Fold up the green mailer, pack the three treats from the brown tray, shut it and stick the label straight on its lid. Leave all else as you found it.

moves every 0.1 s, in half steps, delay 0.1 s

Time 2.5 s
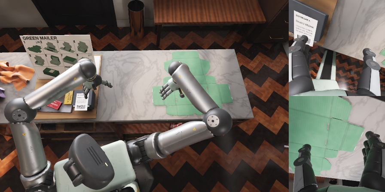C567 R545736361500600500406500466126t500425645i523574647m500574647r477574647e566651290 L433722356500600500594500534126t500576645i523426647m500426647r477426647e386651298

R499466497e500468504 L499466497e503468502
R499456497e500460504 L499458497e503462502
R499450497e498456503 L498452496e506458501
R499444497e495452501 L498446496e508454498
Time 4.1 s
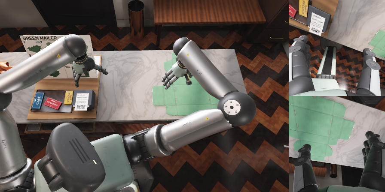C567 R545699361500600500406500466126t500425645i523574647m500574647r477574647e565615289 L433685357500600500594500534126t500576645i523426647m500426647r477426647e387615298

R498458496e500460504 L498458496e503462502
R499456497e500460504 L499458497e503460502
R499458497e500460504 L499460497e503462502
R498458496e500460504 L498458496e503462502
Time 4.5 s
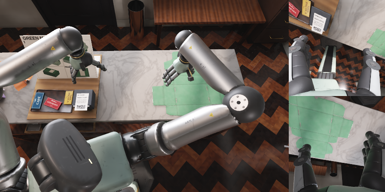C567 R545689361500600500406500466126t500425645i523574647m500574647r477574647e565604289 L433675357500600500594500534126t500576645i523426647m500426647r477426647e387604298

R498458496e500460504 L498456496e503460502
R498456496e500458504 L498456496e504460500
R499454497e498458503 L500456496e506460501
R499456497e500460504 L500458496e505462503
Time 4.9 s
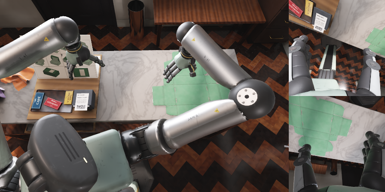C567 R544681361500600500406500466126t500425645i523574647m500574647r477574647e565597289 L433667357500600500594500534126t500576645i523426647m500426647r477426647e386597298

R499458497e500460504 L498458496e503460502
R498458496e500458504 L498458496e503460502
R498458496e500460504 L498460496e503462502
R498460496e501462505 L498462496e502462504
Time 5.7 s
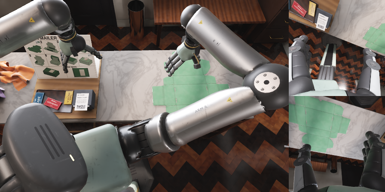C567 R544666361500600500406500466126t500425645i523574647m500574647r477574647e566581290 L433652356500600500594500534126t500576645i523426647m500426647r477426647e386581299

hold
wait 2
B499499500
L498498496 B498495498
B495489496
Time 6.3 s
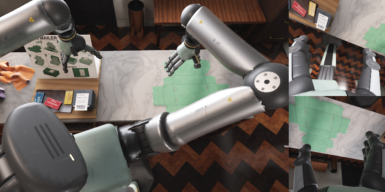C567 R545666361500600500406500466126t500425645i523574647m500574647r477574647e566581290 L434652356500600500594500534126t500576645i523426647m500426647r477426647e386580299

B491482494
B488476492
B486471490
B483466488
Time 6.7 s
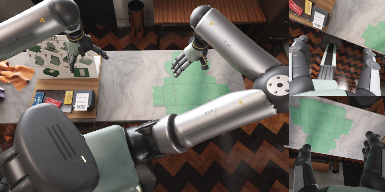C567 R554666359500600500405500468126t500425645i523574647m500574647r477574647e575581287 L443652356500600500595500532126t500576645i523426647m500426647r477426647e395580299

B480460487
B479457486
B477452483
B475449482
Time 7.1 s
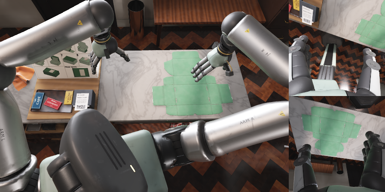C567 R578666352500600500404500472126t500425645i523574647m500574647r477574647e595581280 L467652354500600500596500528126t500576645i523426647m500426647r477426647e416580299

B473447482
B471443480
R497496493 B471441480
B471441480
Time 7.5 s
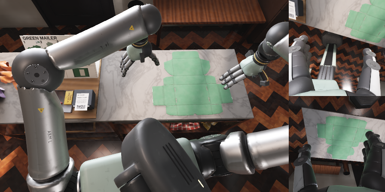C567 R610666342500600500403500477126t500425645i523574647m500574647r477574647e624581268 L499652350500600500597500523126t500576645i523426647m500426647r477426647e446580297

B471441480
B471441480
B471441480
B472445481
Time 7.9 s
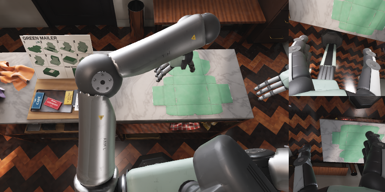C567 R646666328500600500401500483126t500425645i523574647m500574647r477574647e654581254 L536652343500600500599500517126t500576645i523426647m500426647r477426647e478580294

B473446481
B475449482
B476453483
B478457485
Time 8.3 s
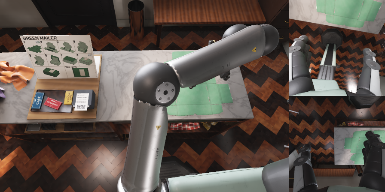C567 R677666313500600500401500489126t500425645i523574647m500574647r477574647e681581239 L568652334500600500599500511126t500576645i523426647m500426647r477426647e508580289

B481460487
B484467489
B486472490
B488477492
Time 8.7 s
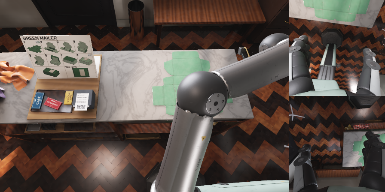C567 R702666300500600500400500494126t500425645i523574647m500574647r477574647e704580225 L594652326500600500600500506126t500576645i523426647m500426647r477426647e533580283

B492483494
B495489496
B498494498
hold
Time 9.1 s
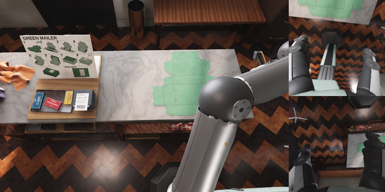C567 R710666295500600500400500495126t500425645i523574647m500574647r477574647e709580221 L602652323500600500600500505126t500576645i523426647m500426647r477426647e539580282

hold
hold
hold
hold
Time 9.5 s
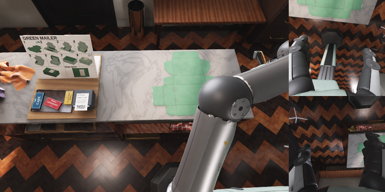C567 R709666296500600500400500495126t500425645i523574647m500574647r477574647e709580221 L602652324500600500600500505126t500576645i523426647m500426647r477426647e540580282

Li500499500r500499500
Li500493497r500493497
Li500486493r500486493
Li500482490r500482490
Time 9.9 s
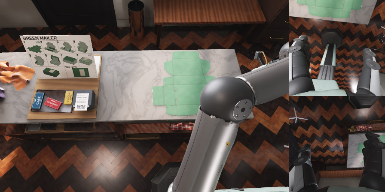C567 R710666295500600500400500495126t500425645i523574647m500574647r477574647e710581221 L603652323500600500600500505126t500576645i523424646m500426647r477424646e540580282

Li500479486r500479486
Li500484489r500484489
hold
Li500495496r500495496
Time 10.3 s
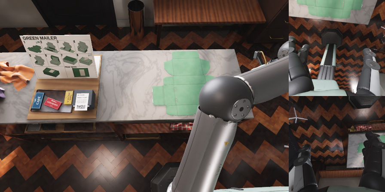C567 R710666295500600500400500495126t500425645i523574647m500574647r477574647e709581221 L602652323500600500600500505126t500576645i523403633m500426647r477403633e540580282

hold
Ri500501499r500501499 Li500499499r500499499
Ri500508497r500508497
Ri500517492r500517492
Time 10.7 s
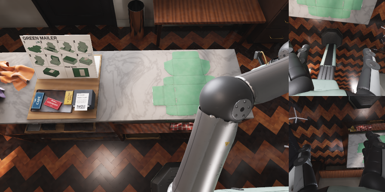C567 R710666295500600500400500495126t500425645i523574646m500574647r477574646e709581221 L602652323500600500600500505126t500576645i523398630m500426647r477398630e540580282

Ri500524486r500524486
Ri500519487r500519487
Ri500514489r500514489
hold
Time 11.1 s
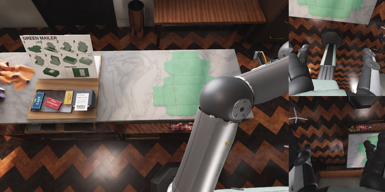C567 R710666295500600500400500495126t500424645i523598633m500574647r477598633e709581221 L602652323500600500600500505126t500576645i523398629m500426647r477398629e540580282

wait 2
Ri500501499r500501499
R498500499
R502502501503502502500
R505506503504504505500
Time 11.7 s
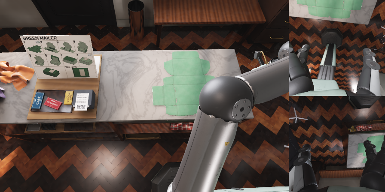C567 R710666295500600500400500495126t500424645i523602629m500574647r477602629e710581221 L602652323500600500600500505126t500576645i523398629m500426647r477398629e540580282

R510512506506506506500
R513518510508508507500e526532499
R515522514508508510500e531540500
R516528516510510511500e531546500
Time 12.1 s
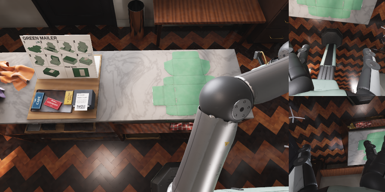C567 R712669297495600504400495500126t500424645i523602629m500574647r477602629e713585220 L602652323500600500600500505126t500576645i523398629m500426647r477398629e540580282

R516534519511512513500e533554499
R516540524511512513500e536560503
R516548528511512513500e535566507
R512556531510514515500e534572509
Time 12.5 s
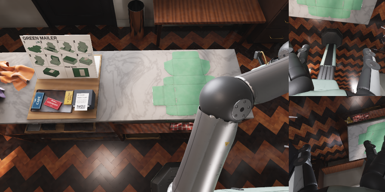C567 R716677303486598512401485507126t500424645i523602629m500574647r477602629e720597219 L602652323500600500600500505126t500576645i523398629m500426647r477398629e540580282

R507564535510514515500e533580515
R500570542510512515500e531588523
R491576546509512517500e525594532
R481582551507512516500e521596536
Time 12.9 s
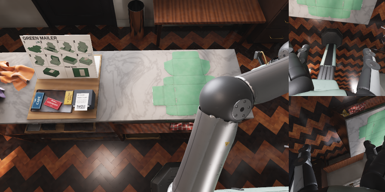C567 R718693313475594522406471516126t500424645i523602629m500574647r477602629e729619224 L602652323500600500600500505126t500576645i523398629m500426647r477398629e540580282

R471584557505510515500e513590545
R459586561503508514500e506590557
R445588565502506513500e498594562
R434582568501504510500e488584570
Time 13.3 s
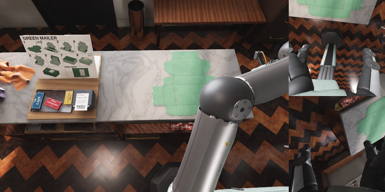C567 R712710324466590526411460521126t500424645i523602629m500574647r477602629e730634232 L602652323500600500600500505126t500576645i523398629m500426647r477398629e540580282

R422578572502500508500
R411570575501498505500
R404566571499498502500e461562589
R396558573501496498500e454548592
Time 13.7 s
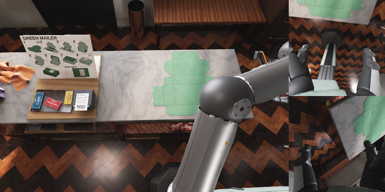C567 R696728341460588526414454522126t500424645i523602629m500574647r477602629e726652248 L602652323500600500600500505126t500576645i523398629m500426647r477398629e540580282

R393548573502494497500e446540594
R392540568501492494500e439532590
R390530567502492492500e434520591
R395520563504490489500e431514584
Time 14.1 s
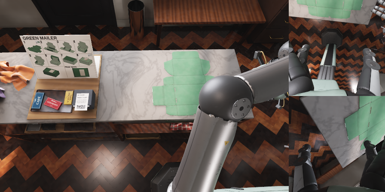C567 R673740357460589524412456518126t500424645i523602629m500574647r477602629e715661268 L602652323500600500600500505126t500576645i523398629m500426647r477398629e540580282

R398510560505490487500e428506578
R401502557508490486500e427496575
R407496554509490485500e427490568
R415490549510490483500e426488561
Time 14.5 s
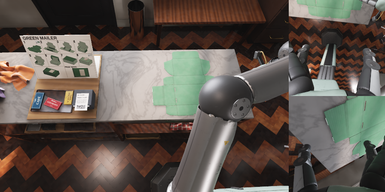C567 R648744373467591524407464508126t500424645i523602629m500574647r477602629e696661289 L602652323500600500600500505126t500576645i523398629m500426647r477398629e540580282

R424484545510492483500e429484553
R431480540510492483500e432480548
R439478536511492486500e438478542
R447476534511494486500
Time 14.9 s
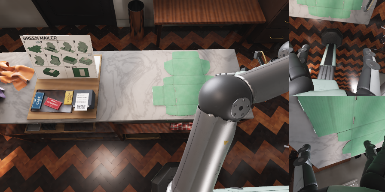C567 R634741382476593528403475500126t500424645i523602629m500574647r477602629e685658297 L602652323500600500600500505126t500576645i523398629m500426647r477398629e540580282

R454476531510496487500
R460478525509496489500
R468480518508496491500
R474484512507496492500e467484515
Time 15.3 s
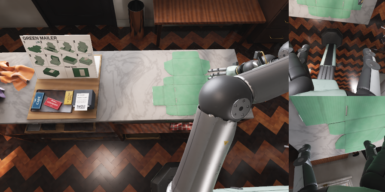C567 R624737390483592534401484495126t500424645i523602629m500574647r477602629e674654303 L602652323500600500600500505126t500576645i523398629m500426647r477398629e540580281

R483486509506498494500
R488490504
R496496500
hold
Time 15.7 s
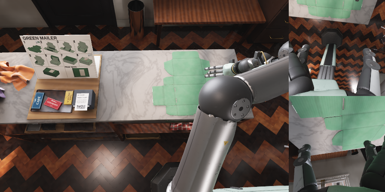C567 R620734393486592537401488493126t500424645i523602629m500574647r477602629e670652305 L602652323500600500600500505126t500576645i523398629m500426647r477398629e540580281

hold
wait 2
R499496495
R497494493
hold
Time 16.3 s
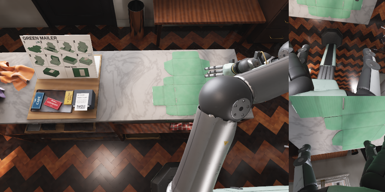C567 R620734392486592537401488493126t500424645i523602629m500574647r477602629e670652305 L602652323500600500600500505126t500576645i523398629m500426647r477398629e540580281

hold
R498536496t500501500 L474530524499466497500t500499500m500501500e478508513
R495572497t500504500m500496500 L450560552501432494500t500496500m500504500e454514522
R494590499t500507500m500493500 L439576563501418491500t500493500m500508500e449520523
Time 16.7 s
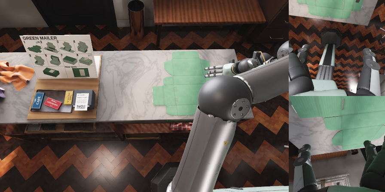C567 R620736392486592538401488493126t500425645i523602629m500574647r477602629e670653305 L601654325500600500599500514126t500575645i523398629m500426647r477398629e538581282

R492576502t500510500m500490500 L443574559501418491500t500490500m500510500e454534531
R498546496t500511500m500489500 L447572554501418494500t500489500m500511500
R501514494t500509500m500489500 L446572551501418494500t500491500m500511500
Rt500508500m500489500 L445568549502422492500t500492500m500511500
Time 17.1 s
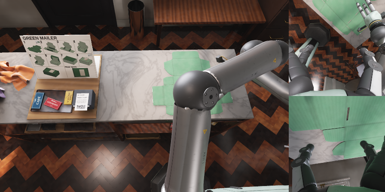C567 R619753393487592537401489493111t500434645i523602629m500563647r477602629e665661304 L589672339505600502571495570111t500566645i523398629m500437647r477398629e527588289

Rt500506499m500489499 L440570553502418492500t500494500m500511500
Rt500506499m500489499 L440570557501418494500t500494500m500510500
Rt500506500m500496500 L442570558502420492500t500494499m500504500
Rt500507500m500496500 L447576554503426488500t500493499m500504500
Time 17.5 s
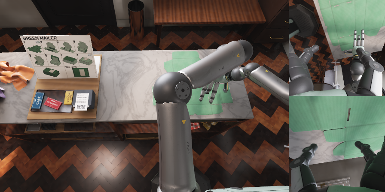C567 R620753392486592537401488493090t500442645i523602629m500550646r477602629e665661304 L577687352508599506517492598090t500558646i523398629m500450647r477398629e517602296

Rt500508500 L451584547504434486500t500492499
Rt500504501i500499501m500486500r500499501 L450590545505434484500t500497500i500501501m500512499r500501501
Rt500498499i500501500m500499500r500501500 L453588544506434483500t500502500i500500499m500501500r500500499e460574509
Rt500500499 L455588548506434483500t500501500e474572508
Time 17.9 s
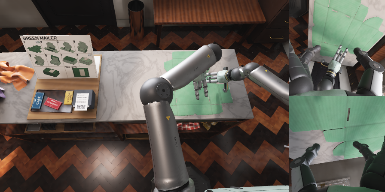C567 R620753392486592537401488493078t500449645i523602629m500545646r477602629e665661304 L566706364513598514464492593079t500551645i523398629m500454647r477398629e507617300

Rt500503499 L457590551506434483500t500496500i500499499r500499499
L455590548506434483500
L453588544506434483500t500496500
L456584542506436483500
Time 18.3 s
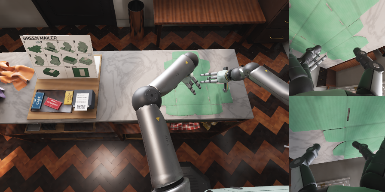C567 R620753392486592537401488493078t500450645i523603629m500546646r477603629e665661304 L555728377516595526418498558077t500549645i523397628m500454647r477397628e500638301

L462584540505436484500
L464590541505436484500
L466584540505440484500
L478552524503462490500
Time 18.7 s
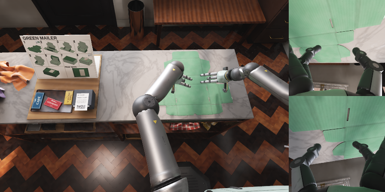C567 R619753392486592537401488493077t500451645i523603629m500546646r477603629e665661304 L547746385513593534402507518077t500548645i523397629m500454647r477397629e502650300

L496514507
L503496499503500499500
hold
L500496496
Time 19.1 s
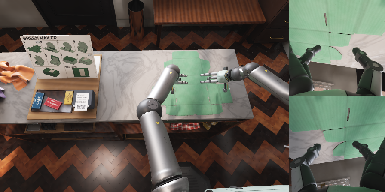C567 R619753392486592537401488493077t500451645i523603629m500546646r477603629e665661304 L544753389511592537401511501077t500548645i523397629m500454647r477397629e505656300

hold
R501498498
R501498498
hold
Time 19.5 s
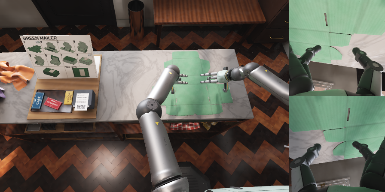C567 R620753392486592537401488493077t500451645i523603629m500546646r477603629e665661304 L544753389511592538401511502077t500548645i523397629m500454647r477397629e504656300

R499498497
hold
hold
R499516497 L498514499
R498532499 L497532498
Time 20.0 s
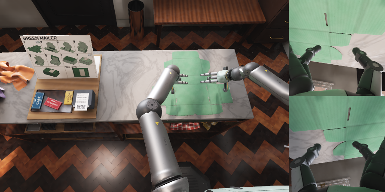C567 R620753393486592537401488493077t500451645i523603629m500546646r477603629e665661304 L544753389511592538401511502077t500548645i523397629m500454647r477397629e504656300

R498542499 L497542498
R497542501 L496542500502498501500
R498540499 L497540498
R499532497 L500536496
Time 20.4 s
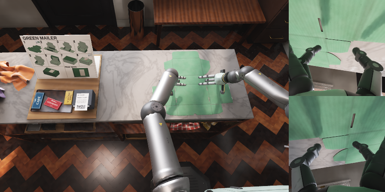C567 R619763393486592537401488493077t500451645i523603629m500546646r477603629e660666304 L543762390510592538401511501077t500548645i523397629m500454647r477397629e509661300

R499518490 L502520492
R497512482498498499500 L509510485498502499500
R495510466493498500500t500501501 L511510469494500499500
R497510451489500503500 L513508454490500497500
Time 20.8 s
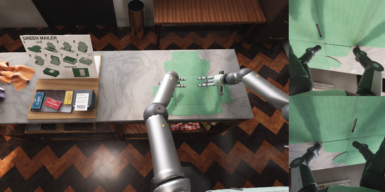C567 R619765392488592538401490492078t500451644i523603629m500546646r477603629e657667304 L544765389510592538400510502078t500550645i523397629m500454647r477397629e511664299

R500510446489502503500t500502501 L509508447489500496500t500498500
R500512446489502503500 L506508448489498496500t500497500
R500512449489502503500t500502501 L505510449489498496500
R501510452488502504500 L504510454489500496500
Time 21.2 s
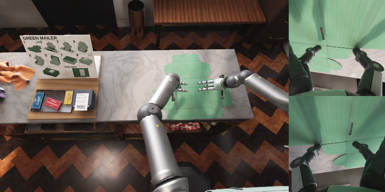C567 R618765383488594532401490492077t500451645i523603629m500546646r477603629e664667303 L545765379510594532401510501077t500549645i523397629m500454647r477397629e505663298

R502510454488502504500t500502501 L502510454490500497500t500498501
R504510454488500504500 L501510456490498497500
R502508450488500504500 L500510453489498496500
R502508450489502503500 L502510450489498496500
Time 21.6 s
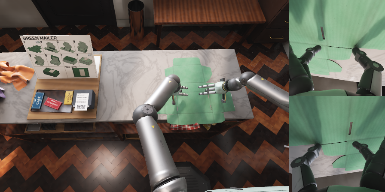C567 R619765375488596526401490493076t500452645i523603629m500546646r477603629e669667301 L546765372510596527401510500076t500548645i523397629m500454647r477397629e501662297

R501508452489502503500 L505510449489498496500e488500497
R500508453489502503500e511500497 L504510451489498496500
R501508452489502503500 L503510453489500496500
R501508452489502503500 L503508453489500496500
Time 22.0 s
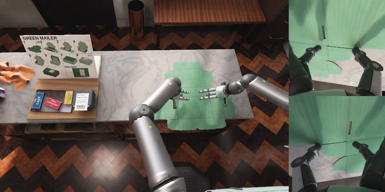C567 R619765366489597521401490494076t500452645i523603629m500546646r477603629e673667300 L546765363510597521401510500076t500548645i523397629m500454647r477397629e497661296

R501508452488500504500t500502500 L503508453489498496500
R502506457489500503500 L501504459490498497500
R504480470492502502500 L496488476
R501456482m500498500 L490470497497498493500t500502501m500498500
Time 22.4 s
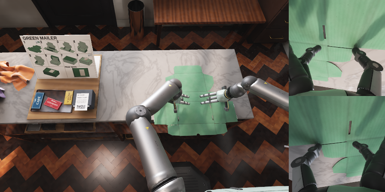C567 R619765358489598514401490494075t500453645i523603629m500546646r477603629e676667299 L547765355510598515401510499075t500547645i523397629m500454647r477397629e494661295

R479464457500502504500t500504497m500494496 L488464512496500484500t500507500m500494500
R454492417500500504500t500507492m500491491 L491470515495502474500t500510500m500491500
R444508399498500503500t500510488m500489487 L488478516495504469500t500511500m500490500
R443506401500500504500t500510486m500490488 L489482519495504469500
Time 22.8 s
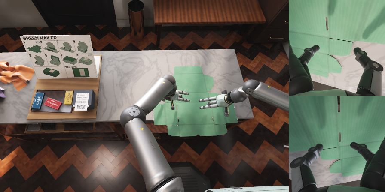C567 R613760346486598514401487495062t500458642i523603629m500538641r477603629e681666297 L545759358524596512403524499088t500553646i523397629m500448647r477397629e489659294

R446508400500498504500t500510489m500491492e498518492 L486484520495502469500t500505499
R447508401m500497496 L490484517497502470500t500502499
R446508400500500504500t500504497m500498499 L495498509497502482500
R449514402t500501504i500499501m500495499r500499501 L500512500
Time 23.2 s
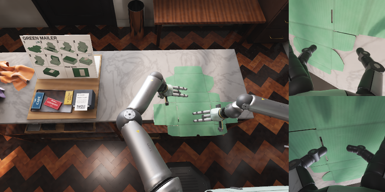C567 R601762324484598514401484495042t500470629i523603629m500529631r477603629e681670295 L543755362544589508410544500098t500558645i523397629m500443647r477397629e486660291

R472526439t500499508i500497503m500486495r500497503 L505518496
R492540479t500493505i500499500m500499500r500499500 L505518496
R500538496t500499498 L504512498
R500524500t500501495
